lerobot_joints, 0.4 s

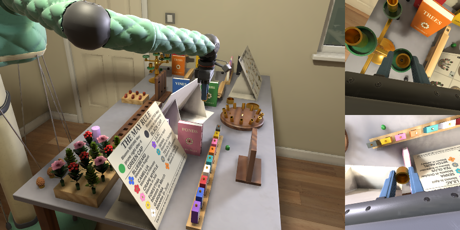R joints 71 70 -87 94 -98 76 -115, 748 -572 297, 0 0 -100, -65 -76 0, 27. L joints 62 34 -75 71 39 -87 -77, 963 350 215, 22 45 -87, 90 -43 0, 38. Torso joints 937. Base. Camera 208 -1458 750, 36 81 -47, 92 -40 0
{"right_j1.pos": 71.5, "right_j2.pos": 69.9, "right_j3.pos": -86.9, "right_j4.pos": 93.8, "right_j5.pos": -97.8, "right_j6.pos": 75.6, "right_j7.pos": -114.9, "right_grip.pos": 24, "left_j1.pos": 61.7, "left_j2.pos": 34.1, "left_j3.pos": -74.9, "left_j4.pos": 71.2, "left_j5.pos": 38.6, "left_j6.pos": -86.8, "left_j7.pos": -76.5, "left_grip.pos": 35, "t1.pos": 936.7, "forward.pos": 0.0, "left.pos": 0.0, "turn_left.pos": 0.0}

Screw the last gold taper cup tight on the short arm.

{"right_j1.pos": 71.5, "right_j2.pos": 69.9, "right_j3.pos": -86.9, "right_j4.pos": 93.9, "right_j5.pos": -97.8, "right_j6.pos": 75.6, "right_j7.pos": -114.8, "right_grip.pos": 15, "left_j1.pos": 61.1, "left_j2.pos": 34.5, "left_j3.pos": -71.8, "left_j4.pos": 69.9, "left_j5.pos": 44.6, "left_j6.pos": -85.6, "left_j7.pos": -80.0, "left_grip.pos": 35, "t1.pos": 936.7, "forward.pos": 0.0, "left.pos": 0.0, "turn_left.pos": 0.0}
